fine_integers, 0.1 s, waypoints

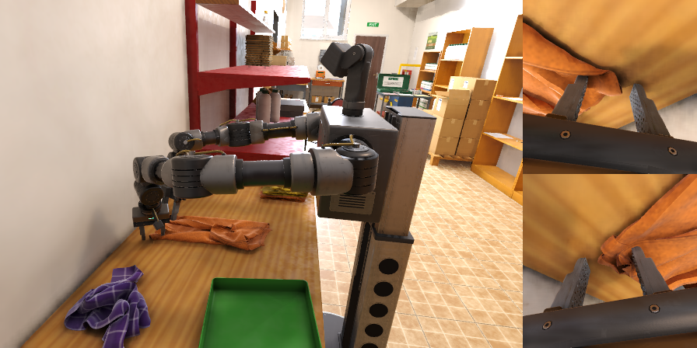R 673 -40 820, 14 25 -96, -87 50 0, 52. L 670 100 817, 14 -28 -95, 89 45 0, 51. Base. Camera 209 978 1414, 10 -93 -36, -99 -13 4
67344,-3982,81991,-14484,24983,2134,5157,67033,10035,81740,15000,24407,-2378,5146,0,0,0

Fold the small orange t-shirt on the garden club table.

67266,-3967,81368,-14523,25001,2067,3862,66958,10030,81213,15024,24433,-2369,3949,-50,0,-3
